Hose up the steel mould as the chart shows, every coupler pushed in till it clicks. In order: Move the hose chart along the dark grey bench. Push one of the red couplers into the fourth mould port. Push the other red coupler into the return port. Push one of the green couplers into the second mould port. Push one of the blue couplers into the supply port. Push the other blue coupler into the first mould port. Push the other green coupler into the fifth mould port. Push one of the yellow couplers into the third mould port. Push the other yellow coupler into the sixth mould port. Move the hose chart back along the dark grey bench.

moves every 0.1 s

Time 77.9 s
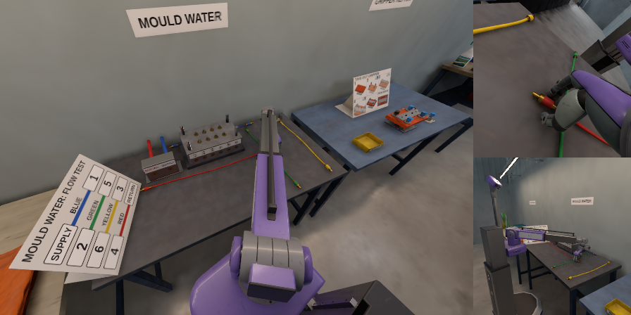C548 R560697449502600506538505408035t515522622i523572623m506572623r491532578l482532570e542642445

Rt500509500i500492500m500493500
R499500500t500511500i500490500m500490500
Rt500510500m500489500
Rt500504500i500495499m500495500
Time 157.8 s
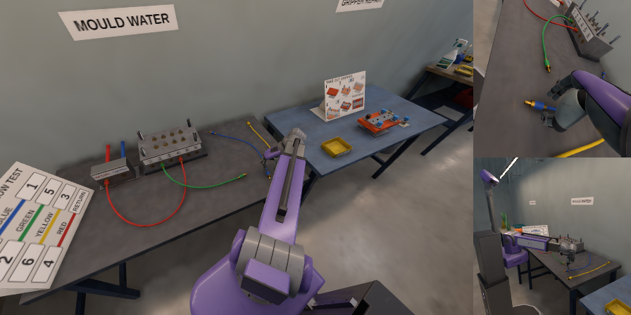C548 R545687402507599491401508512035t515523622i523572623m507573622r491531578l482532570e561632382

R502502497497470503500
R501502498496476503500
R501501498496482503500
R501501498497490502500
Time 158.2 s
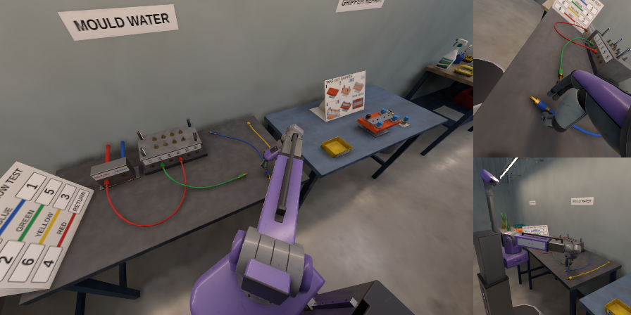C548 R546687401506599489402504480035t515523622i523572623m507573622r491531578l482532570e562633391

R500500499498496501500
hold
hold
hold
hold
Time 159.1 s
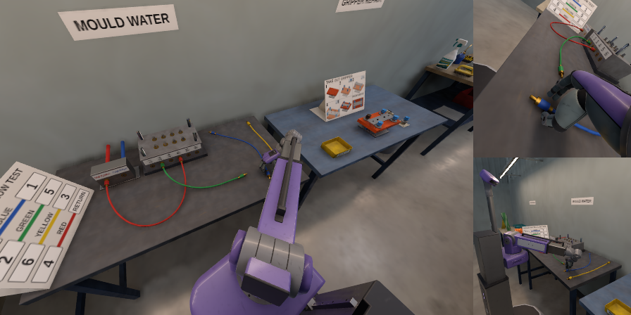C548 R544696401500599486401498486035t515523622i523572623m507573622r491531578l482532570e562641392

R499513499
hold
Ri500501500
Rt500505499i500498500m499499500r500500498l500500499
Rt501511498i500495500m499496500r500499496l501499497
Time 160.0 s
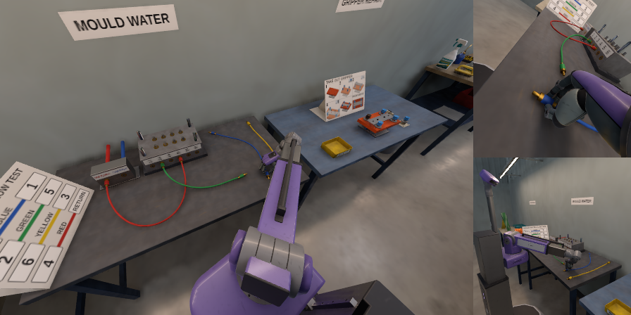C548 R544698401499599487401497486012t516539618i523567622m506564620r492530574l483531564e563644392

Rt502518492m500489497r500499496l501500496
Rt502519491i498485496m500488496r500499496l501500496
Rt502520491i498484496r500499496l501500496
Rt502521490m499487495r500499496l500500497
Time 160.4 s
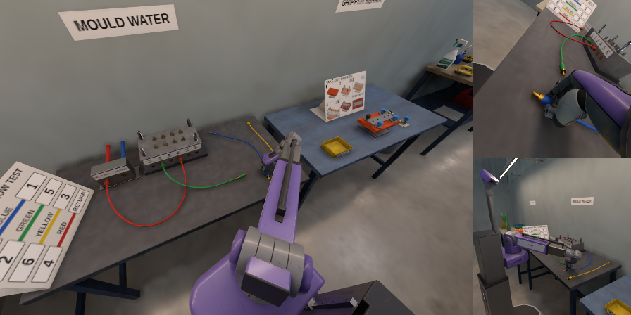C548 R544698401499599487401497486011t516538619i524566622m507563621r492529569l484531559e563644392

Rt502522490i498483496r500499496l500500498
hold
Rt503523489m499486495r500500497
Rt503524489i497482495
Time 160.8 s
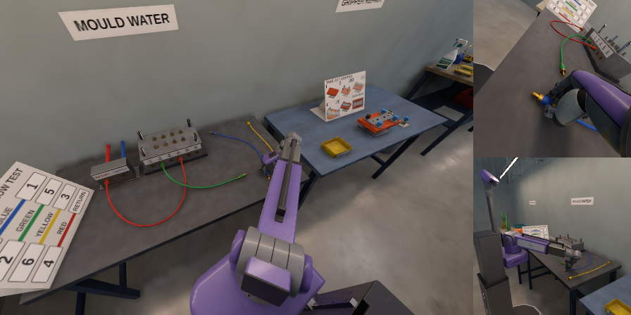C548 R544697401499599487401497486011t516538619i524565623m506562621r492528566l484531557e563643392

R501500500
R501491499
R501481497500500499500t503525488i497482495m499485494r500501497
R500471493501500497500t502523490i498484496m499487495
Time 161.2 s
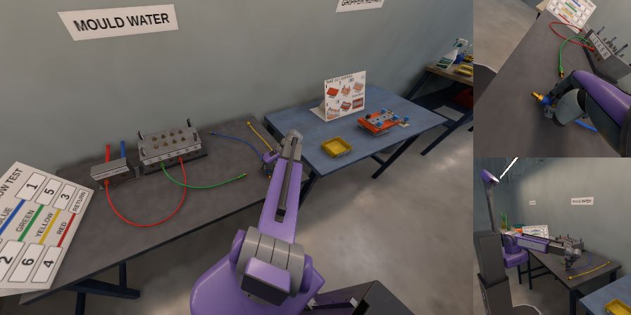C548 R544692401500599487401499486011t516537620i524564623m506561622r492528565l483531556e563640391

R499467487503499495500t501518493i498486497m499490496
R499468479504498493500
R500472474505498491500t502519492m500489495
R500480477505498491500t503523490i498486496m500487495
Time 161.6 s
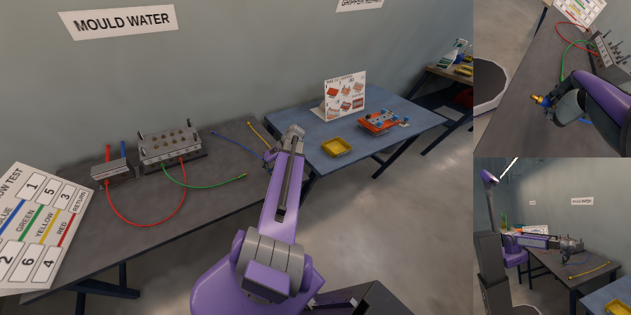C548 R544680392511599494402510484012t514535621i524562623m506561622r492529564l483531556e558627381

R499486483504498493500t504526488i498485496m500486494
R499493491t505529486i497483495m499485493
Ri497484495
Rt504528487m499486493
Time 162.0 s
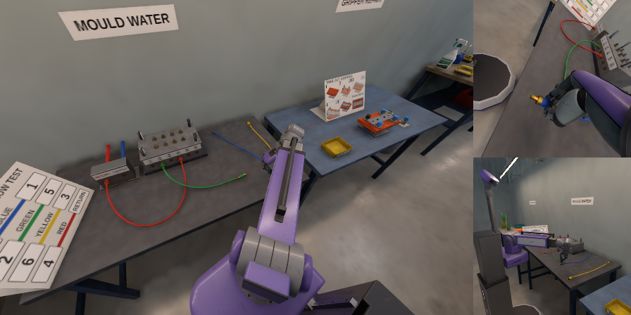C548 R545678389516599497403515483011t514535622i523561623m506560622r492529564l483531556e555623375

Rt504527488i498485496m499487494
Rt504526488i498486496l501500504
Rl501500505
R500499499t506527488i498487496
Rl501500504
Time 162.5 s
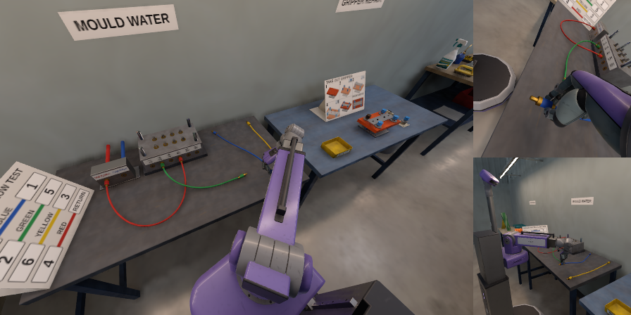C548 R545678389516599497403515483011t513534622i524560622m506560622r492529565l483531559e555623375

Rl501499504
hold
Rl502500504
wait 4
B501506500
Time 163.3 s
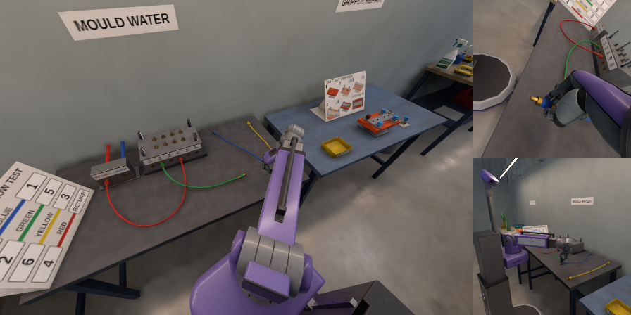C548 R544678389516599497403515483011t513534622i524560622m506560622r493529565l483530561e555623375

B503515500
B505526500
B506535500
B508545500
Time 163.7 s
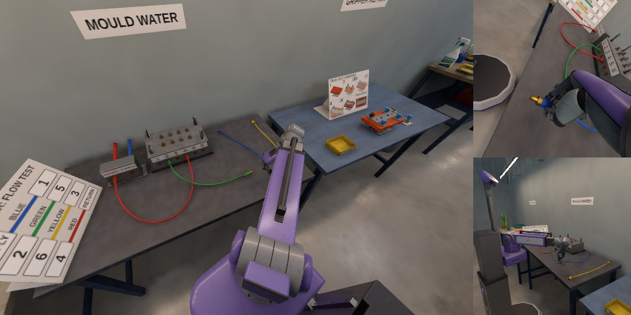C548 R544678389516599497403515483011t514534622i524560622m506560622r493529565l483530561e557623376

B510552500
B511559500
B512563500
B512568500
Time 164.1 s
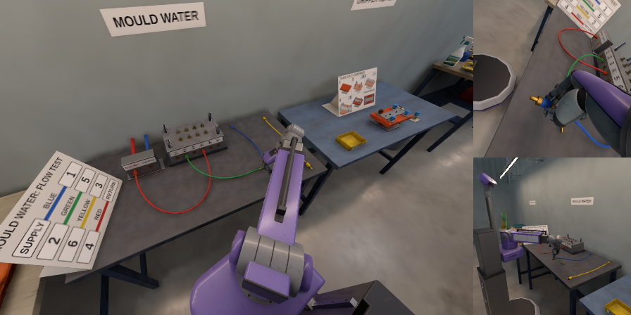C548 R544678389516599497403515483011t514534622i524560622m506560622r493529565l483530561e558623377

B513569500
B513569500
B512567500
B511563500
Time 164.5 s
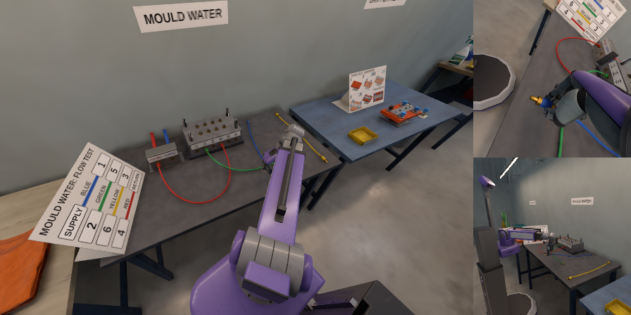C548 R545677389516599497403515483011t514534622i524560622m506560622r493529565l483530561e558623377

B511559500
B510553500
B508544500
B506535500
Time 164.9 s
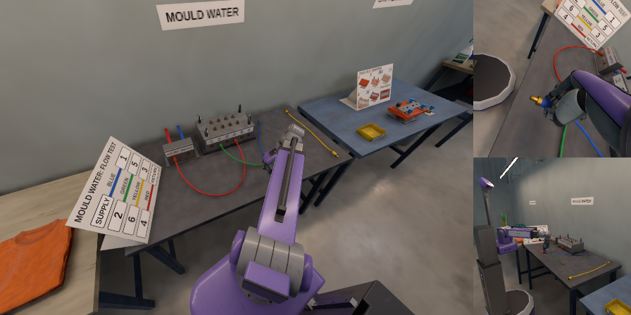C548 R545677389516599497403515483011t514534622i524560622m506560622r493529565l483530561e557623376

B505525500
B503515500
hold
hold
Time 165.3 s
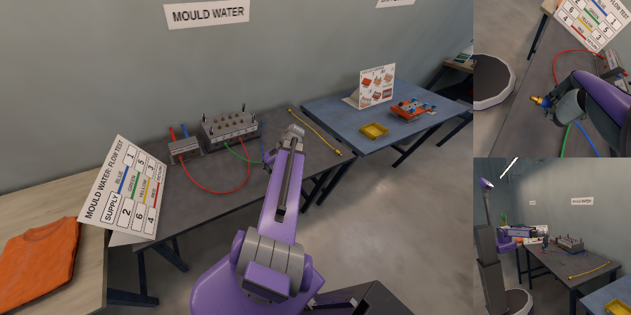C548 R545677389516599497403515483011t514534622i524560622m506560622r493529565l483530561e555623375

hold
hold
hold
R496499503501505499500
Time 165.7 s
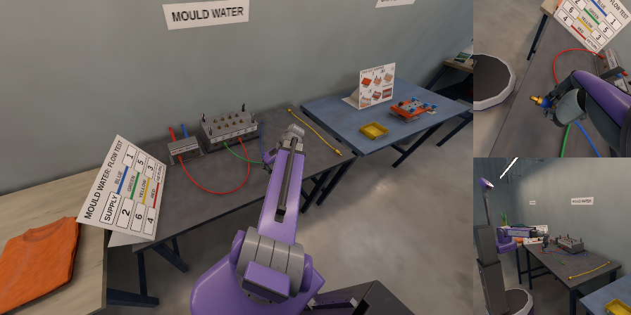C548 R544678389516599497402515484011t514534622i524560622m506560622r493529565l483530561e555623375

R492499508503510497500
R489499516505515496500
R487500522506519496500
R482499523504522496500
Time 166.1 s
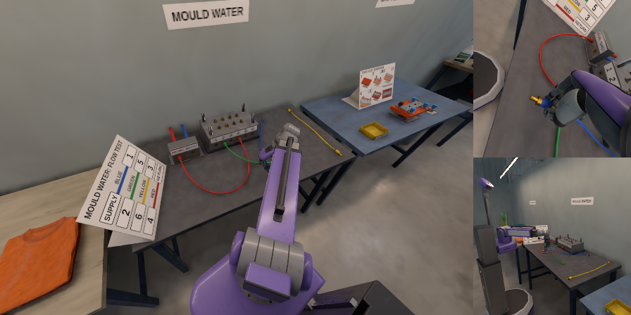C548 R540677397521598498403521508011t514534622i524560622m506560622r493529565l483530561e551622374

R477498520502523496500
R472497518500524497500
R469496516498525498500
R466496512495526498500
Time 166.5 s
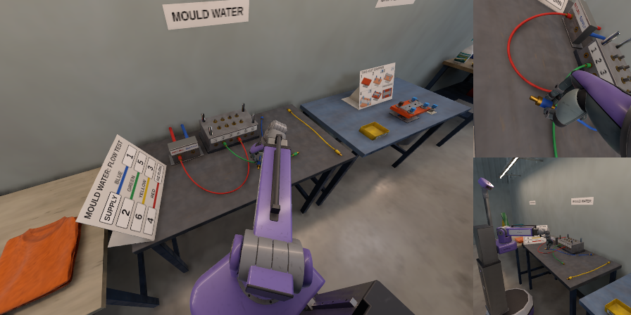C548 R530677403523597490411525537011t514534622i524560622m506560622r493529565l483530561e540620376

R465497507493525498500
R464497503492525498500
R463497500493525497500
R464497498494525497500
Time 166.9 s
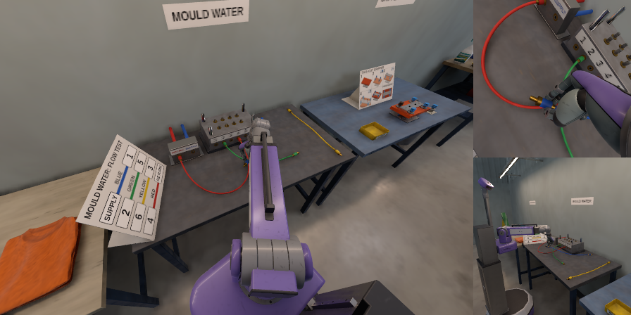C548 R513675404519593469434536566011t513534622i524560622m506560622r493529565l483530561e525619378

R468497497495524498500
R468497497495525498500
R468497497495525498500
R469496496495525499500
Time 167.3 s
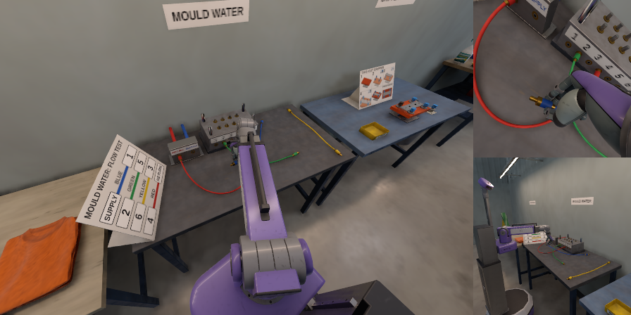C548 R499674402509590457462543582011t513534622i524560622m506560622r493529565l483530561e513618377

R470496496495525500500
R470498498496525500500
R470499501497525500500
R470499504498525500500
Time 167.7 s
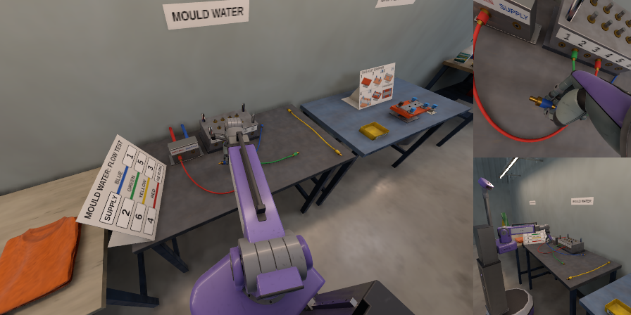C548 R486674401492587452493548587011t513534622i524560622m506560622r493529565l483530561e502617377

R471499507500525501500
R471500507502525501500
R472501505504525500500
R473501501505525499500
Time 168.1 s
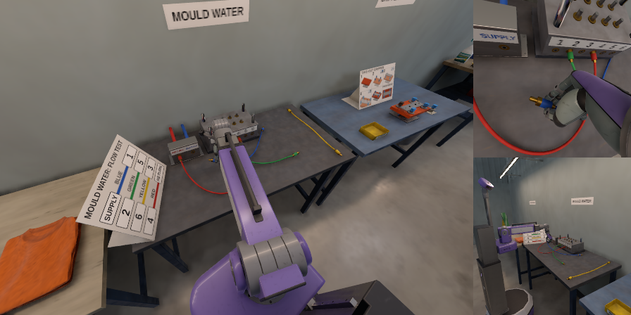C548 R473674404476589460525545586011t513534622i524560622m506560622r493529565l483530561e491617376

R474502497506525498500
R475503493507524498500
R473503489507524497500
R473504486506524496500
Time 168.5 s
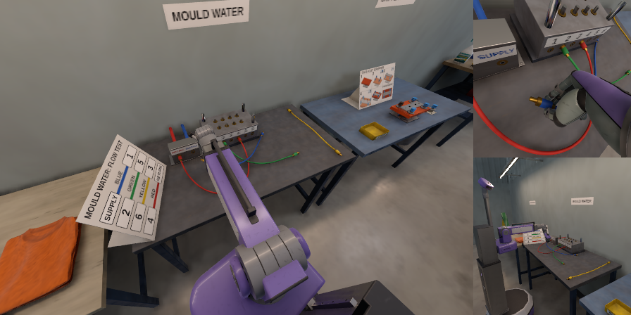C548 R462675401469593479555536576011t513534622i524559622m506560622r493529565l483530561e478619367

R474504485506525495500
R475504484505525494500
R476502483505524494500
R478502483504523494500
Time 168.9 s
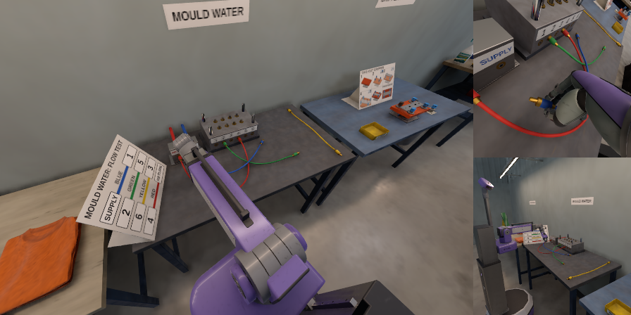C548 R452677395473596497581524554011t513534622i524559622m506560622r493529565l483530561e462621359

R482502485504523494500
R493502494503519493500
R503502507502512493500
R504504528501502496500
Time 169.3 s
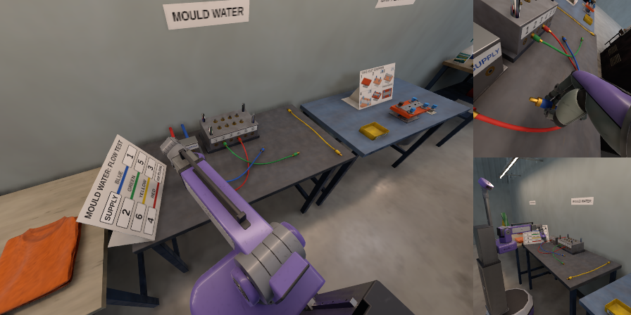C548 R450678395483598507593514535011t513534622i524559622m506560622r493529565l483530561e451624358

R498507544500494498500
R495512539500494500500
R494514524500497500500
R497509510
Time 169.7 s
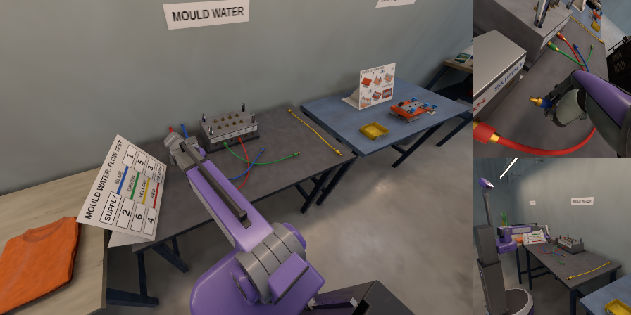C548 R447684408483598505590513541011t513534622i524559622m506560622r493529565l483530561e448628371

hold
hold
hold
hold
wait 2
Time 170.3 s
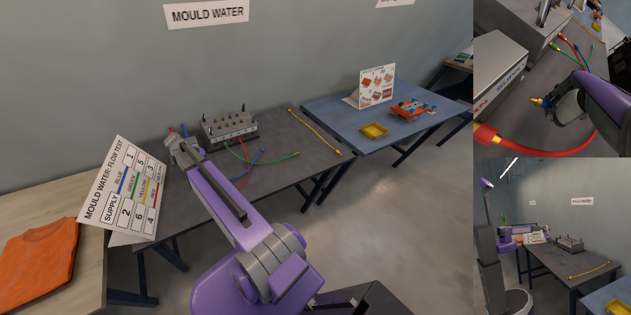C548 R447684409483598506590513541011t513534622i524559622m506560622r493529565l483530561e448629372

R499500503500503500500
R497500507499507500500
R495500510498509499500
R495500511498509499500
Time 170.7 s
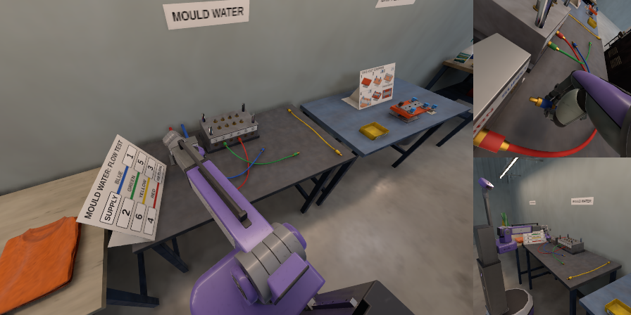C548 R446684411484599506593513533011t513534622i524559622m506560622r493529565l483530561e444629376

R494500512499509499500
R494499512499508500500
R494499511499505500500
R495499511
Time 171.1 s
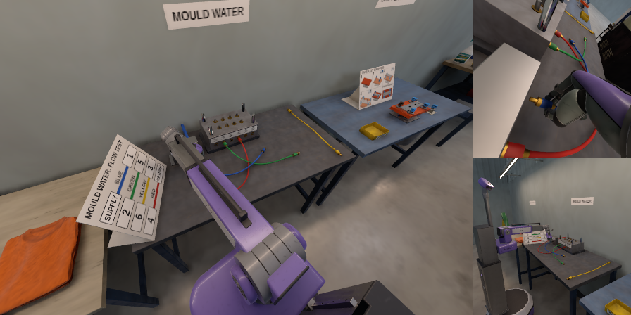C548 R443684415485599506596513524011t513534622i524559622m506560622r493529565l483530561e440629383

R496499510
R498499508
hold
R500499501
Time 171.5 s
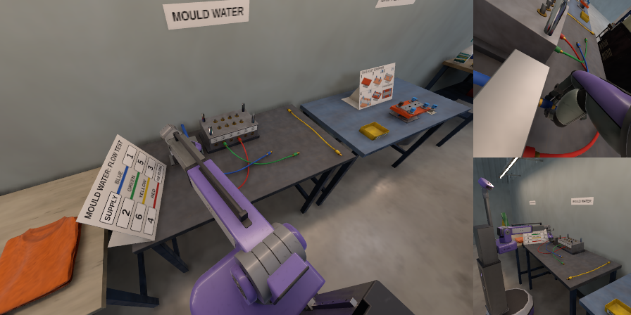C548 R442684419486599506597513523011t512534622i524559622m506560622r493529565l483530561e438629387

hold
hold
Rm499488494l500500504
hold
hold
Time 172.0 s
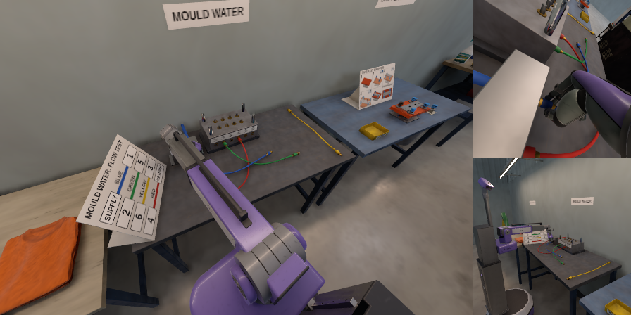C548 R441684419486599506597513523011t512534622i524559622m505560622r492529563l482529564e438629387

Rm499488494l502500503
hold
Rl502500503
Rl501500503
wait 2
R499500502500495500500
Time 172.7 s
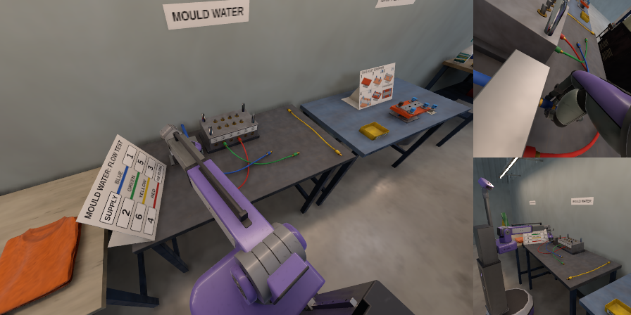C548 R441684419485599506596513523011t512534622i524559622m504560622r492529563l482529569e438629387

R497500504500491500500
R494500507500491500500
R492500510500493501500
R492500512
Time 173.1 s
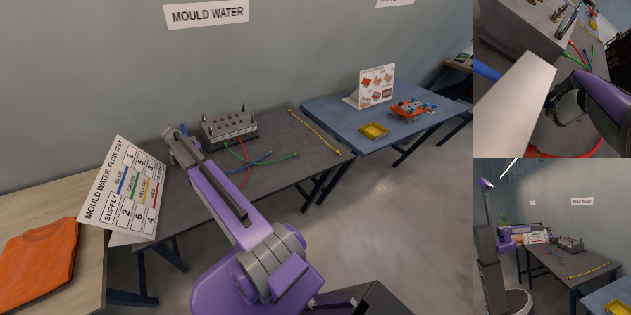C548 R440684422485599504593513533010t512535622i524561623m504560622r492529563l482529569e437629388

R492501513
R493501510501499500500l502500503
hold
R495502507
hold
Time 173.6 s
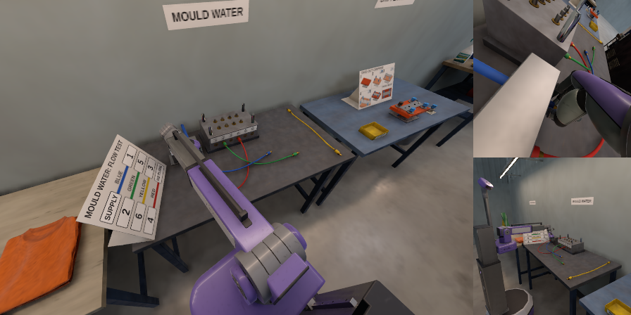C548 R439684424486599504593512534010t510536621i524561623m503560622r492529563l483528572e436629390

R496502506
R497502501
R499502495
R500502495
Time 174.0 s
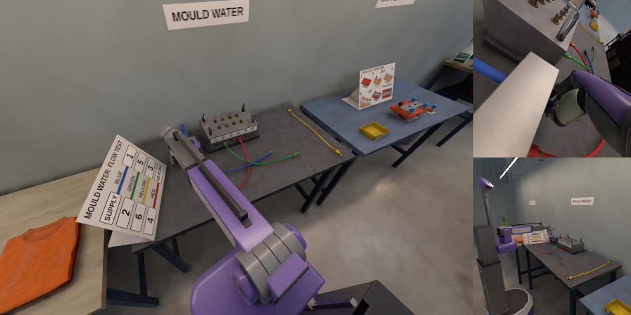C548 R439684422485599504593513534010t513536622i525562623m504560622r492529563l483528572e437629387

hold
hold
R499502499t502496500i499502500m501504501r499502515l500503500
R498502499t503491500i500509501m502508501
Rt503486500i499511500m502513501
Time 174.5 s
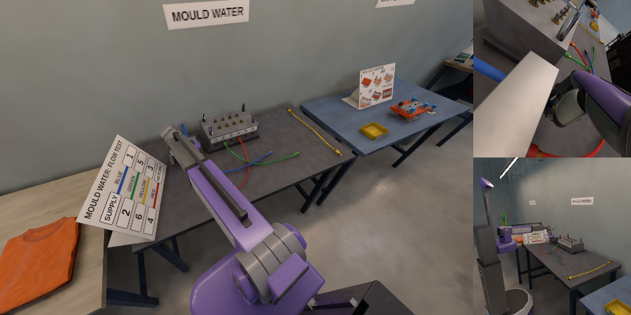C548 R439684422485599504593513535017t515533621i525565623m505564623r492530573l482531572e437629387

Rt502486500i499513499m503514500r500501504l501501500
R501499500t500493500i499505499m502509500r500501502l501501500
R502497499t499499500i499500500m500501500l501501500
R505487495i500497500m499497500
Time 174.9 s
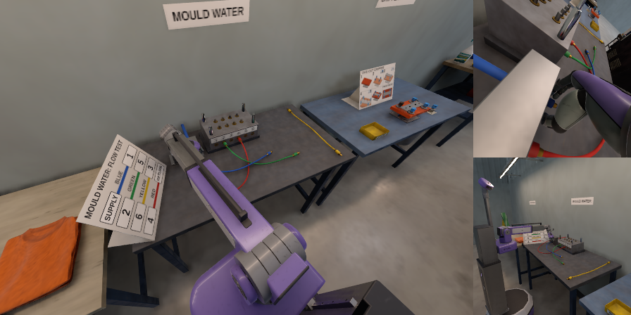C548 R439685422485599504593513535039t516521622i523575623m507576623r492531578l481532572e437629387

R509477490500501500500l501501499
R519474489500504500500
R531478492500508499500
R545488500501514498500l501500499
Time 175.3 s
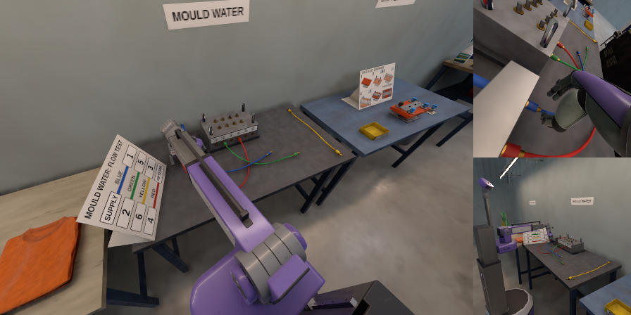C548 R446675418485599505595512530036t515522622i524573623m506573623r492532578l481532571e443622384

R556497507501519497500
R562501511501521497500
R564502512501521497500
R563502511500520497500
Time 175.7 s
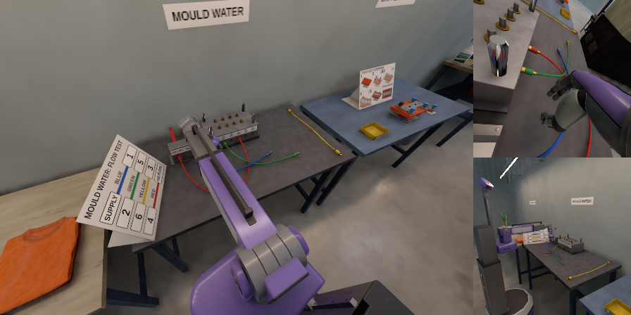C548 R470675422491599510600509502036t515522622i524573623m506573623r492532578l482532571e459622391

R564502512500521497500
R563501511500521496500
R563502510500521496500
R564503511500520496500
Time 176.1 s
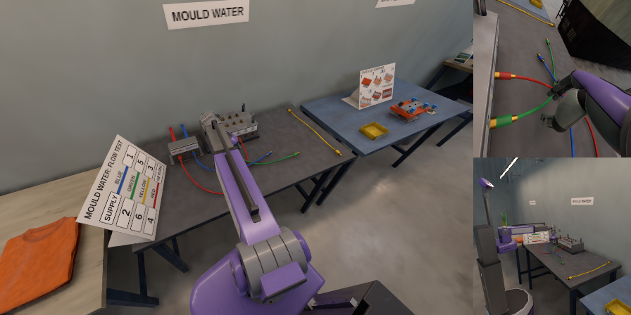C548 R497676427498599512596505472036t515522622i524573623m506573623r492532578l482532571e478624402

R564503512499520496500
R563503511499521497500
R563503511499521497500
R563502510499520496500
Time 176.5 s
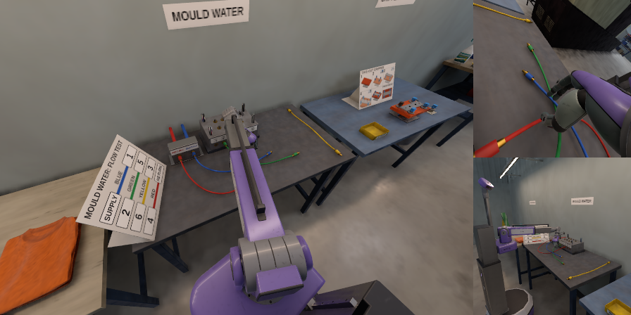C548 R523677432505599510584501445036t515522622i524573623m506573623r492532578l482532571e499626414

R564502511499520496500
R557507510499519497500
R546513510499515498500
R528518506499509498500
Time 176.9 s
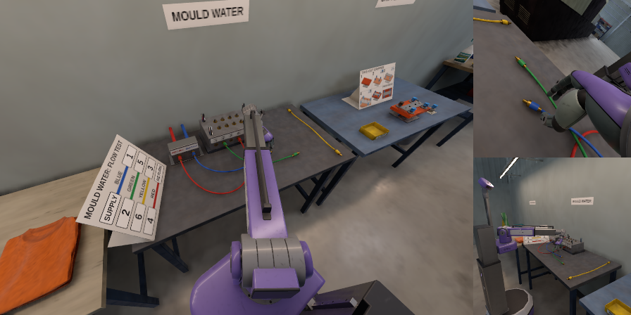C548 R546681436511599506567497426036t515522622i524573623m506573623r492532578l482532571e520630427

R514520503500504499500
R504513501
hold
hold
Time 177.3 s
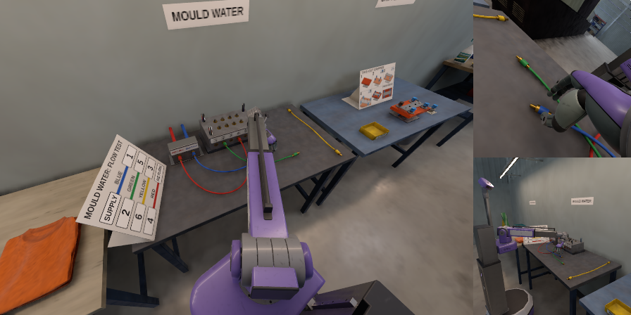C548 R550686438512599505564496423036t515522622i524573623m506573623r492532578l482532571e523635429

R499499499
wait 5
R500499499
hold
hold
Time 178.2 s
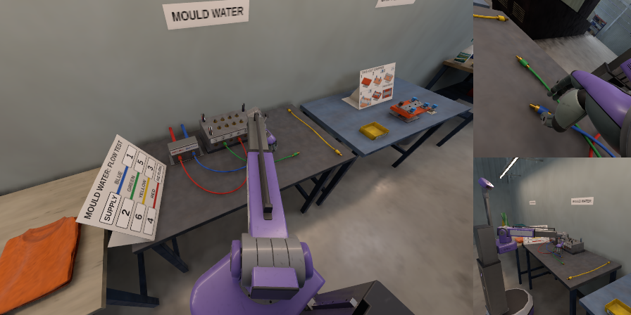C548 R550686437512599505564496423036t515522622i524573623m506573623r492532578l482532571e523635429

R499503498497500503500
R498509497494499506500
R497515498493498508500
R497518498494498508500
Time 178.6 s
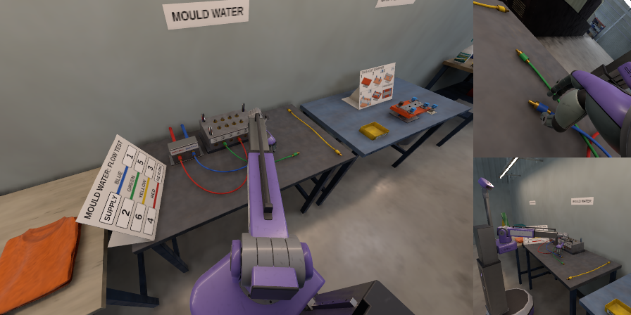C548 R549690437505600499565496424036t515522622i524573623m506573623r492532578l482532571e525638431

R499519498496499505500
R500516497
R500509498
hold
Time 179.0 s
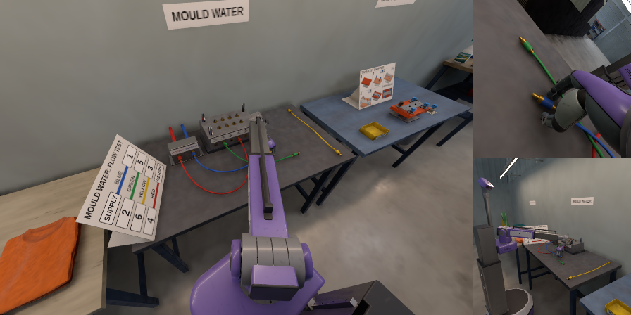C548 R548697436501600495566496425036t515522622i524573623m506573623r492532578l482532571e526643432

hold
hold
Rt500503500i500498500m500496500
Rt500506500i500495500m500493500
Rt500509500i500492500m500490500
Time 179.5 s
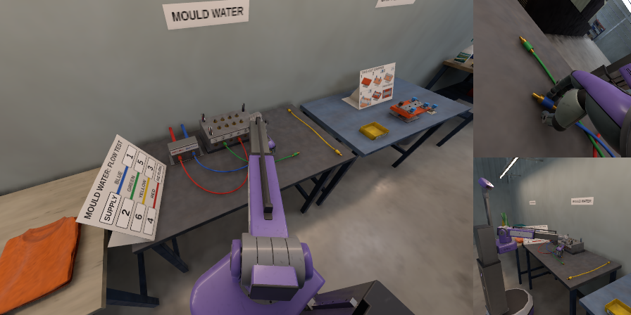C548 R548697436501600495566496425028t515526622i524569623m506568623r492532578l482532571e526643432

Rt500511500i500490500m500489500
Rt500510500i500490499m500495500
Rt500503500i500496500m500495500
Rt500504498m500496498
